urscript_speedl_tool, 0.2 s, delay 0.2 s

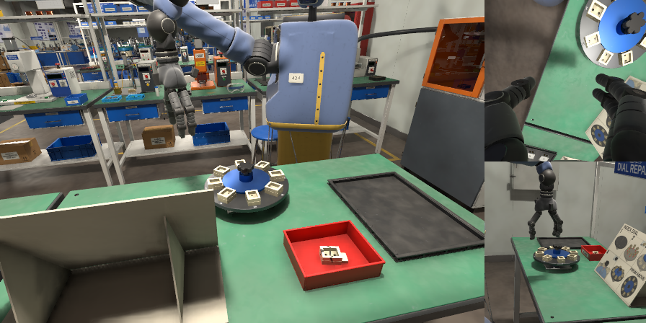R -203 244 744, 1 100 0, 51 -1 -86, 109, tips 0 -67 176, 15 65 178, -15 65 178. Camera 473, -2 46 89, 100 4 0

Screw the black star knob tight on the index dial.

speedl(in_tool([-0.012, -0.020, -0.004, 0.00, -0.01, -0.03]), a=5)
rq_move(72)
set_thumb([0.000, 0.000, 0.000])
set_index([0.000, 0.000, 0.000])
set_middle([0.000, 0.000, 0.000])
